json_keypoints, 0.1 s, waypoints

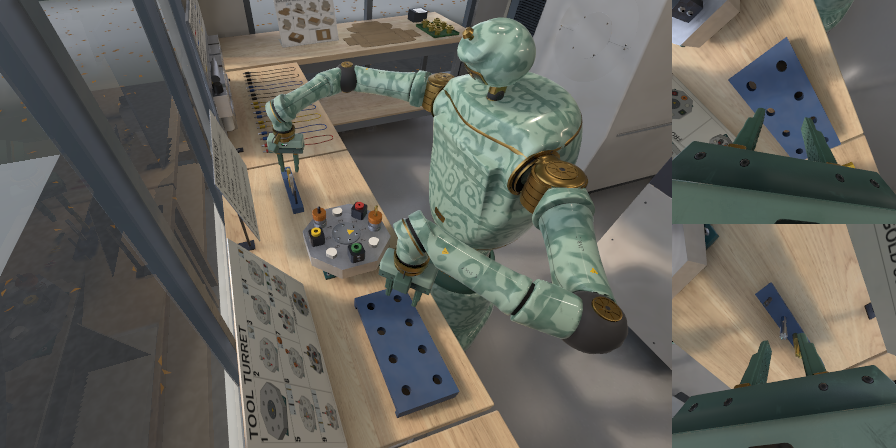R 583 -292 946, 1 0 -100, 94 -35 0, 38. L 431 286 960, 1 0 -100, -71 70 -1, 52. Base. Camera 674 628 1621, -18 -66 -73, -96 29 -3
{"right": {"points": [582.0, -292.2, 1065.7, 555.6, -281.9, 945.5, 609.7, -302.1, 945.8]}, "left": {"points": [430.3, 286.4, 1079.6, 405.6, 311.4, 959.4, 456.6, 261.0, 959.8]}, "base": [0.0, 0.0, 0.000]}

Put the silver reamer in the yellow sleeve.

{"right": {"points": [581.9, -291.1, 1055.0, 558.6, -282.2, 934.9, 606.2, -299.9, 935.1]}, "left": {"points": [430.9, 286.4, 1079.1, 406.1, 311.4, 958.9, 457.2, 260.9, 959.3]}, "base": [0.0, 0.1, 0.000]}
